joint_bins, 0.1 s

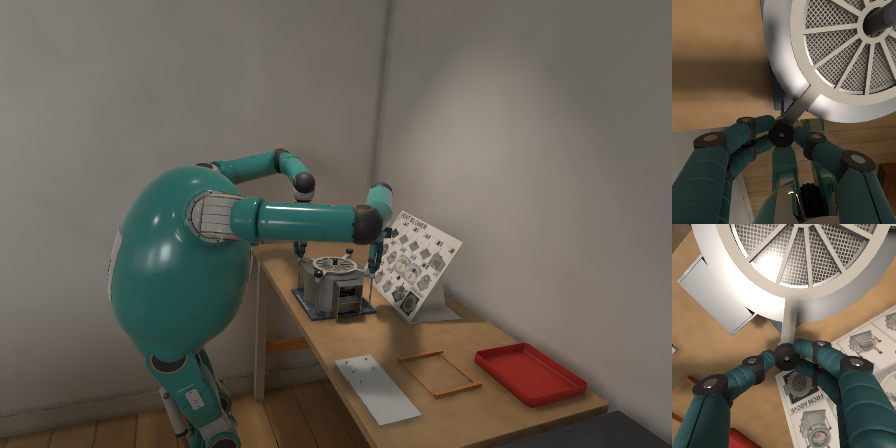R joints 93 50 -66 89 91 -94 6, 514 -134 160, 0 1 -100, 61 80 1, 17, tips 0 -16 145, 12 17 147, -12 18 146. L joints 105 49 -78 124 -82 83 -4, 336 53 159, 0 0 -100, -17 -99 0, 17, tips 0 17 145, 12 -17 146, -12 -17 146. Torso joints 469. Base. Camera -112 -1209 615, 40 88 -25, 92 -39 8

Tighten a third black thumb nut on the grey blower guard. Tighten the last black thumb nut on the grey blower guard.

128 128 128 128 127 128 171 4 128 128 128 128 128 128 128 128 128 126 128 131 129 127 130 87 4 128 128 128 128 128 128 128 128 128 128 128 128 128
